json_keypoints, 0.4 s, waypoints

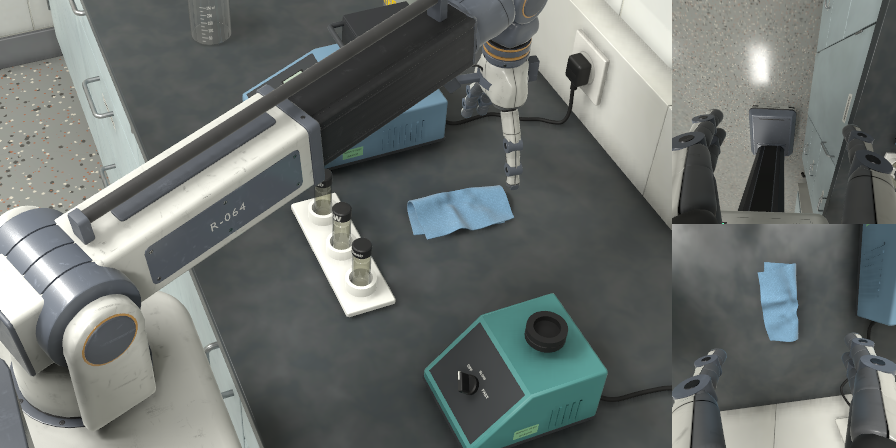R 270 -774 128, 1 -1 -100, 99 -12 1, 126, tips 0 -74 145, 12 74 147, -12 74 147. L 593 -98 260, 0 0 -100, 0 -100 0, 126, tips 0 75 145, 12 -74 147, -12 -74 147. Camera -707 -154 1134, 65 -26 -72, -36 -93 1
{"right": {"points": [269.4, -772.8, 247.6, 197.7, -765.4, 127.0, 342.8, -782.9, 128.2], "thumb": [0.0, -74.1, 145.3], "index": [11.5, 74.2, 147.1], "middle": [-11.5, 74.1, 147.0]}, "left": {"points": [592.9, -98.1, 380.1, 592.8, -171.0, 260.0, 592.8, -24.9, 260.2], "thumb": [0.0, 75.2, 145.4], "index": [11.5, -74.1, 146.5], "middle": [-11.5, -74.1, 146.5]}}

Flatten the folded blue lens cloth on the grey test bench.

{"right": {"points": [266.7, -769.2, 242.6, 208.0, -772.8, 122.2, 327.2, -767.4, 123.1], "thumb": [0.0, -58.3, 145.4], "index": [11.5, 56.5, 146.5], "middle": [-11.5, 56.0, 146.5]}, "left": {"points": [592.7, -98.0, 380.1, 592.7, -171.0, 260.1, 592.7, -24.9, 260.1]}}
